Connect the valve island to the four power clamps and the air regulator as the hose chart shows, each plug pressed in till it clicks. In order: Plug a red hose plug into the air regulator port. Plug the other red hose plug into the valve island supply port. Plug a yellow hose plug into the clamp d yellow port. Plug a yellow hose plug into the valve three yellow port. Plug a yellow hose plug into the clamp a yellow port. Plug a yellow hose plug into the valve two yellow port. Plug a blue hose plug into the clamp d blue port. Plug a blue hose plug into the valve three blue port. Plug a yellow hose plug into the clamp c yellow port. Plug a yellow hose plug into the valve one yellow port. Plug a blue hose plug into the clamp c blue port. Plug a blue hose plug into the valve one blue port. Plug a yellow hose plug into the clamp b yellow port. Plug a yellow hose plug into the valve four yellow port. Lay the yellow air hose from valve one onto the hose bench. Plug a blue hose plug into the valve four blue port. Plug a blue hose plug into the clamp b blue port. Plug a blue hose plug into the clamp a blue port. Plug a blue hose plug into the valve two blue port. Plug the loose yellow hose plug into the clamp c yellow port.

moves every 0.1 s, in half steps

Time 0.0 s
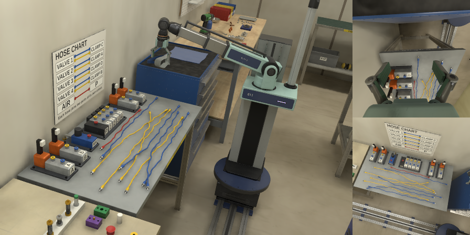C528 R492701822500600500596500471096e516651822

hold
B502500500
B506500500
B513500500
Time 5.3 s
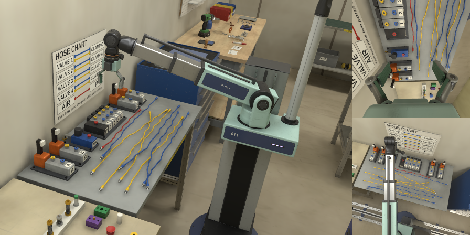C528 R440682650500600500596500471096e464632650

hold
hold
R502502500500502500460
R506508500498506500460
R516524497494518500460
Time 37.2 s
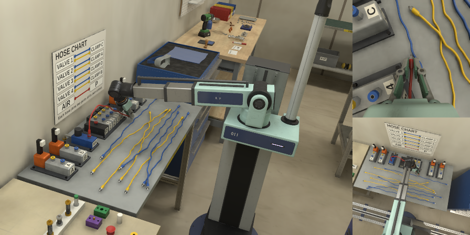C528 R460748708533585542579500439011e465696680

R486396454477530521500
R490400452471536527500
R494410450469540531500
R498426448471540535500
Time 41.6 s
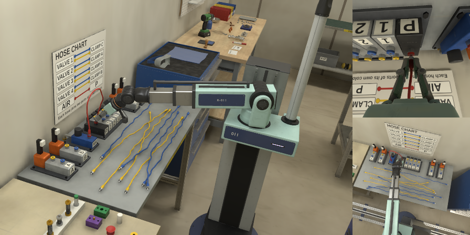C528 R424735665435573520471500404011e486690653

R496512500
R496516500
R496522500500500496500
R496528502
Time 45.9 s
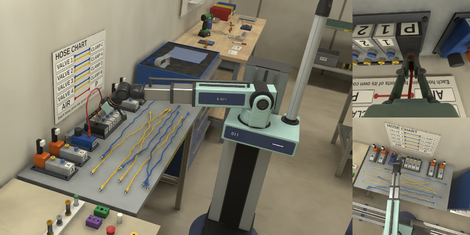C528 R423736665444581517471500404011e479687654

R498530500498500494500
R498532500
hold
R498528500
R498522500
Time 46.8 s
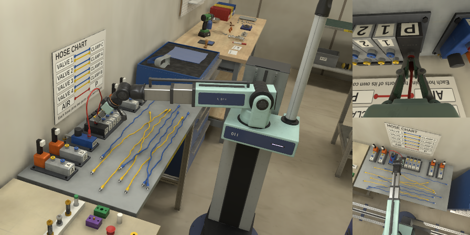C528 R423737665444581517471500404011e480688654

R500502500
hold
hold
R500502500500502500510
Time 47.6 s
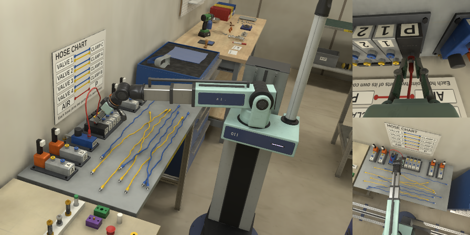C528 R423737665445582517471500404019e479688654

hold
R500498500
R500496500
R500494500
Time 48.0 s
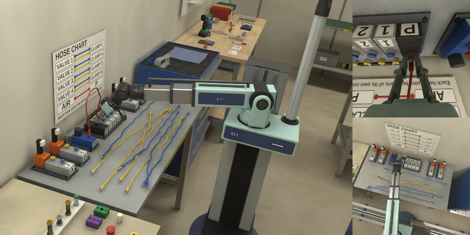C528 R423737665445582517471500404019e479687654

R500494500
hold
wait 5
R500500500500498500481
hold
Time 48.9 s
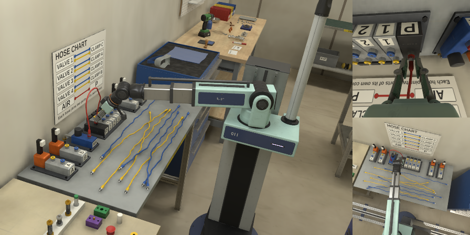C528 R423736665445582517471500404019e479687654

hold
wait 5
R500502500
R500504500
R500510500500502498500
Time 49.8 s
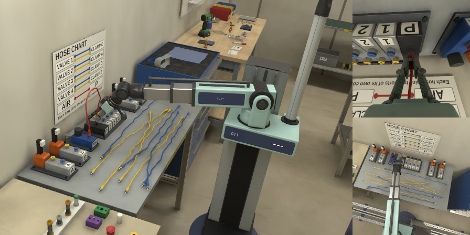C528 R423736665445582516471500404011e479687654

R500516500
R500522500498500496500
R500528500498500494500
R498530500
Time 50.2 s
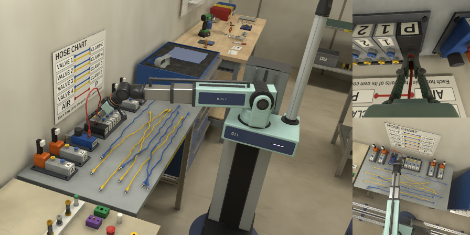C528 R423736665444581516471500404011e479687654

R498530500
R500524500
R500522500
R500516500500500496500
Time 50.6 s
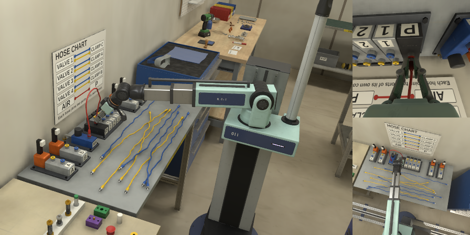C528 R423737665445582517471500404011e479688654

R500508500
R502502500500500498500
R502498500
R502496500500500500500
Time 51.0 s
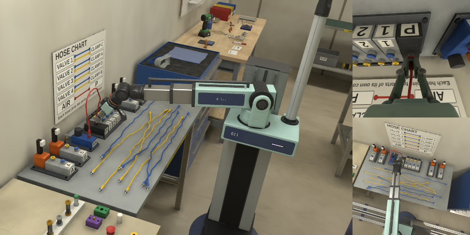C528 R423737665445582516471500404011e479688654

hold
hold
R502496500500500500514
hold
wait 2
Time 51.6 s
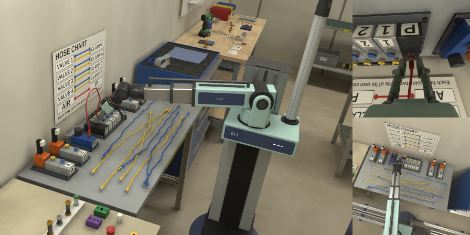C528 R423736665445582516471500404025e479687655

hold
R504496498
R510484496
R528460491500496496500
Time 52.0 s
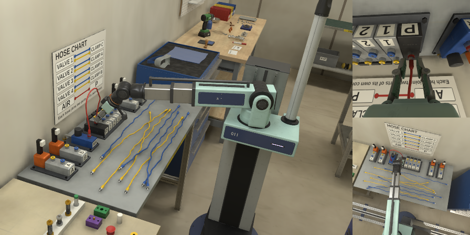C528 R424735665445582516471500404025e480686654

R546432488498490492500
R568404486495480484500
R582386487495470476500
R590386493495462470500
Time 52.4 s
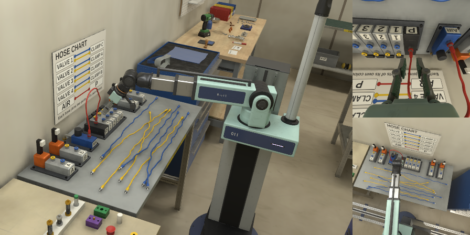C528 R435719663452587509483500402025e487673655

R590392499497456464500
R588406507497454462500
R584416513501452460500
R581428521503452460500
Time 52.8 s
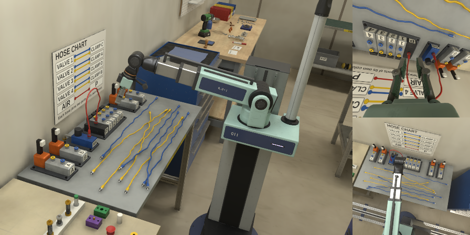C528 R450704664470596498509501400025e491655661

R575436528505452462500
R567446536507452462500
R559452542511452462500
R550460548513452462500
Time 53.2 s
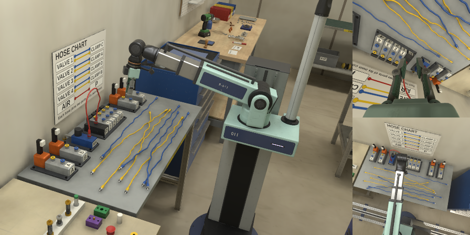C528 R461694670492600497536500407025e490644667

R538466553517454463500
R526474559519454465500
R516478561521454465500
R506484564523454467500
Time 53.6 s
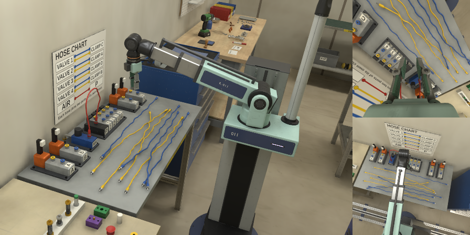C528 R466690679511599508559500419025e484640670

R498490566525454469500
R492498568527454471500
R490504568529452473500
R486514566531452475500
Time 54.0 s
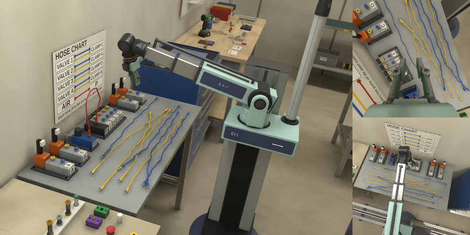C528 R465690690522594528579500438025e477641671

R486522564533452479500
R486532563535454481500
R488542558535454483500
R490556554536454485500
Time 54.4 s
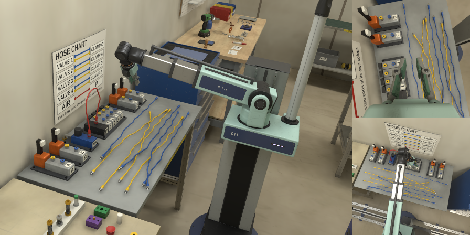C528 R462695701522583551592500461025e474650669

R494570550538452489500
R499588544538452491500
R503606538538454493500
R507626532536456497500
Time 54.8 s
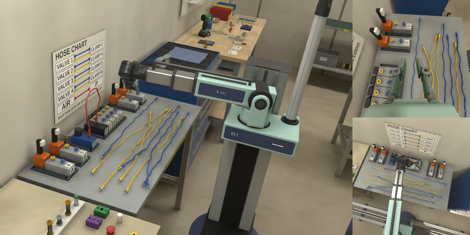C528 R462710708510569571599499487025e480668665

R509638526532460499500
R511638518524468501500
R508626510516478501500
R506602504508486502500
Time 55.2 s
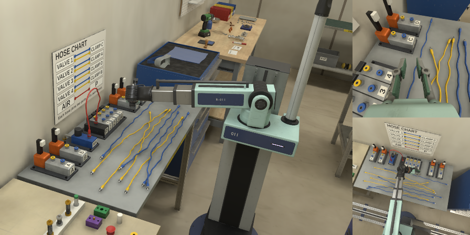C528 R464732711497558581600500504025e489692662

R504576500
R502548500
R500526500
R500512500500500500500
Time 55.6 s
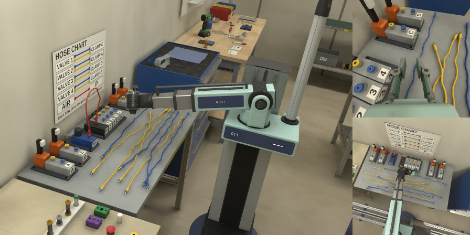C528 R464740712495558582600500506025e491701662

hold
hold
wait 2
R506502506
R517502515500498500500
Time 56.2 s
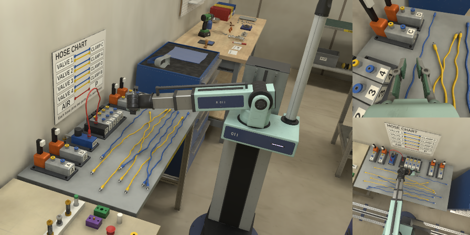C528 R464740712495558582600500506025e491702662

R537506535500494500500
R556508554500492500500
R570514568500490500500
R575518574500490500500
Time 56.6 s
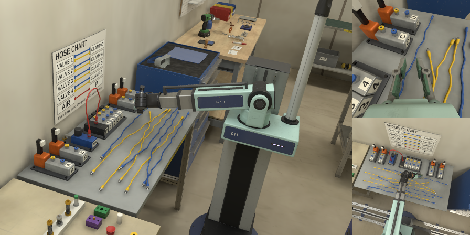C528 R473742721491558581599500511025e500703668

R575524574500490500500
R568530572500490500500
R556540564
R542546553500494500500
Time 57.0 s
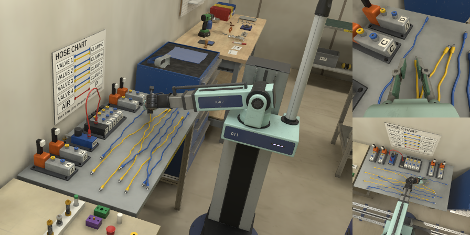C528 R484747732487558581599500516025e513706678

R525546535
R513540518
R504528508
hold
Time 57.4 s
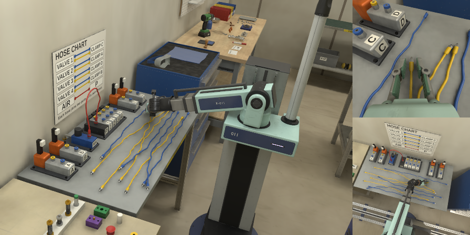C528 R486754736486558581599500517025e516712682

R500508500
R500502500
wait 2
R500500500500500500475
hold
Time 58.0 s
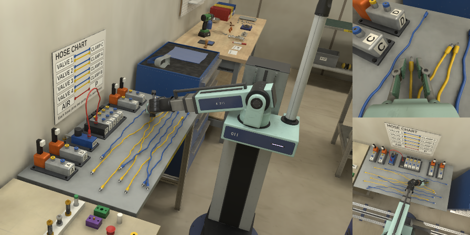C528 R486754736486558581599500517025e516713682

hold
hold
hold
hold
R500496500
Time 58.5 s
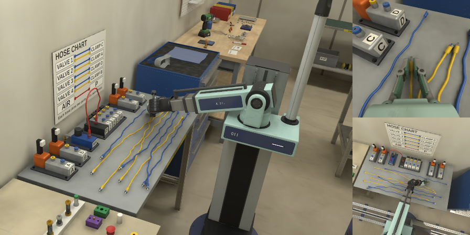C528 R486754736486558581599500517011e516713682

R500488500498502500500
R500466502496506500500
R500434506490514498500
R500402510482524499500
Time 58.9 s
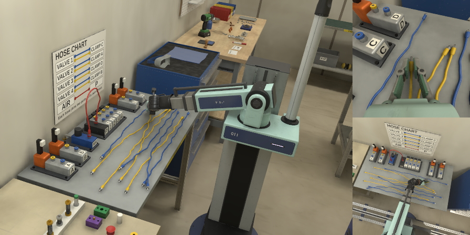C528 R486749736489559580599500514011e515708683

R499376518472536499500
R499370522466544499500
R499374526464546501500
R501386526464548503500
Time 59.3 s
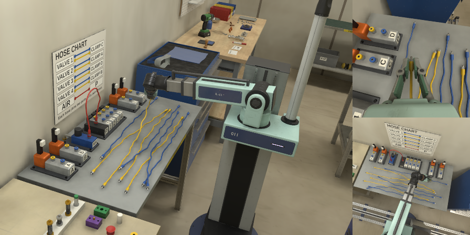C528 R486729739505573568600501492011e506685691

R503396530464548505500
R503406530464548509500
R503416532464548511500
R503424530464548513500
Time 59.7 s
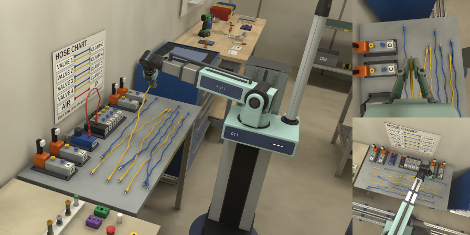C528 R487713744518586549594501465011e499665705

R503432532466548515500
R503440532467548519500
R505448532469548521500
R503456532471548523500
